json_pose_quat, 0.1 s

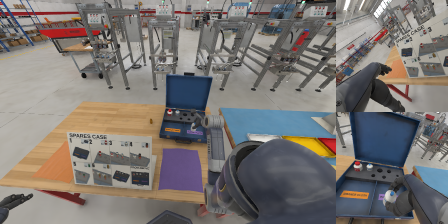R 458 -429 139, 31 23 -92, 59 -81 0, 29, tips 15 27 124, 23 71 125, 6 70 125, -10 43 56, -22 41 51. L 338 325 241, 26 0 -97, -97 0 -26, 96, tips 15 12 123, 21 -106 124, 4 -106 125, -13 -107 122, -28 -104 102. Base. Head -28 42. Camera 106 -40 704, 66 -35 -67, -47 -88 0
{"right": {"position": [0.458, -0.429, 0.139], "rotation": [0.061, -0.933, -0.304, -0.184], "gripper": 0.029, "thumb": [0.015, 0.027, 0.124], "index": [0.023, 0.071, 0.125], "middle": [0.006, 0.070, 0.125], "ring": [-0.010, 0.043, 0.056], "little": [-0.022, 0.041, 0.051]}, "left": {"position": [0.338, 0.325, 0.241], "rotation": [0.092, -0.702, 0.701, -0.091], "gripper": 0.096, "thumb": [0.015, 0.012, 0.123], "index": [0.021, -0.106, 0.124], "middle": [0.004, -0.106, 0.125], "ring": [-0.013, -0.107, 0.122], "little": [-0.028, -0.104, 0.102]}, "base": [0.000, 0.000, 0.000], "head": [-0.490, 0.732]}

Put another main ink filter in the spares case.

{"right": {"position": [0.497, -0.441, 0.139], "rotation": [0.055, -0.941, -0.279, -0.186], "gripper": 0.014, "thumb": [0.017, 0.047, 0.118], "index": [0.022, 0.060, 0.123], "middle": [0.006, 0.061, 0.122], "little": [-0.021, 0.041, 0.051]}}
